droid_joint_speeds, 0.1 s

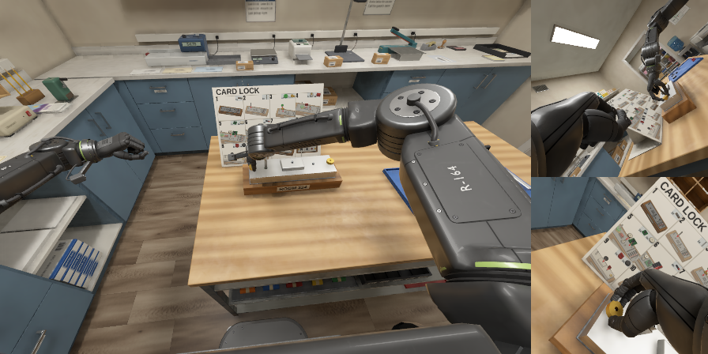R joints 101 15 -119 87 61 -52 83, 599 1 92, 0 2 -100, 99 12 1, 17, tips 9 24 104, 21 53 105, 5 54 105, -8 36 47, -18 35 42. L joints 79 59 -93 57 -3 68 76, 597 321 170, 29 -62 -73, -24 69 -68, 0, tips 29 -54 85, 17 -35 54, 4 -34 54, -8 -32 49, -19 -32 46. Torso joints 783. Base. Head -5 48. Camera 133 -3 551, 66 -6 -74, -9 -100 0

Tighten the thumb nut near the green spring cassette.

[-0.02, -0.06, 0.01, -0.03, -0.03, -0.19, 0.27, 0.97, 0.000, 0.000, 0.000, 0.000, 0.000, 0.000, 0.000, 0.000, 0.000, 0.000, 0.000, 0.000, 0.000, 0.000, 0.000, 0.00, 0.00, 0.00, 0.00, 0.00, 0.00, 0.00, 1.00, 0.000, 0.000, 0.000, 0.000, 0.000, 0.000, 0.000, 0.000, 0.000, 0.000, 0.000, 0.000, 0.000, 0.000, 0.000, 0.000, 0.000, 0.000, 0.00, 0.00, 0.00]
